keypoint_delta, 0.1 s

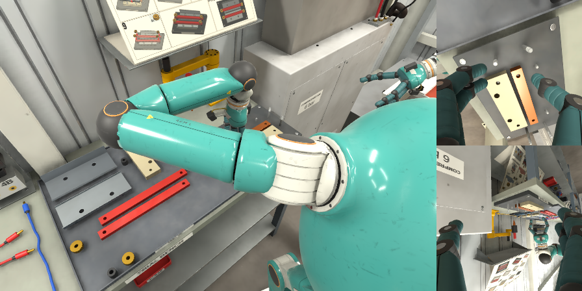R 526 532 728, -83 56 2, -2 0 -100, 126, tips 0 -75 146, 12 74 147, -12 74 147. L 41 583 563, -7 99 10, -28 -12 95, 61, tips 0 40 145, 12 -38 146, -12 -38 146. Base. Camera 683, 0 74 67, 100 0 0

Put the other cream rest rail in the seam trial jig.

R500500500500501500500500500t500500500i500500500m500500500 L475500492513503496490497490t500499500i500500500m500500500
